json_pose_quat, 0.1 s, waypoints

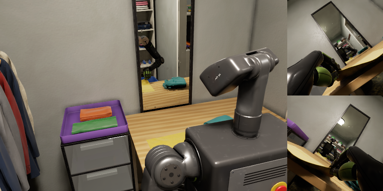R 439 -120 842, 83 18 -53, 52 11 85, 0, tips 16 42 125, 23 51 126, 4 50 126, -13 47 122, -28 49 110. L 437 108 841, 83 -18 -53, -52 11 -85, 0, tips 17 -48 121, 27 -52 125, 5 -47 124, -12 -47 122, -27 -49 109. Base. Camera -407 357 1580, 90 -19 -40, -23 -97 -6
{"right": {"position": [0.439, -0.120, 0.842], "rotation": [0.305, 0.550, 0.679, 0.378], "gripper": 0.000, "thumb": [0.016, 0.042, 0.125], "index": [0.023, 0.051, 0.126], "middle": [0.004, 0.050, 0.126], "ring": [-0.013, 0.047, 0.122], "little": [-0.028, 0.049, 0.110]}, "left": {"position": [0.437, 0.108, 0.841], "rotation": [0.306, -0.549, 0.680, -0.377], "gripper": 0.000, "thumb": [0.017, -0.048, 0.121], "index": [0.027, -0.052, 0.125], "middle": [0.005, -0.047, 0.124], "ring": [-0.012, -0.047, 0.122], "little": [-0.027, -0.049, 0.109]}, "base": [0.000, 0.000, 0.000]}

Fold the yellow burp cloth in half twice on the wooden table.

{"right": {"rotation": [0.302, 0.550, 0.682, 0.376], "thumb": [0.017, 0.061, 0.118], "index": [0.020, 0.040, 0.121], "middle": [0.005, 0.045, 0.123]}, "left": {"position": [0.438, 0.108, 0.840], "rotation": [0.304, -0.553, 0.679, -0.375], "gripper": 0.001, "thumb": [0.019, -0.072, 0.107], "index": [0.020, -0.038, 0.118], "middle": [0.005, -0.040, 0.120], "little": [-0.028, -0.050, 0.109]}}
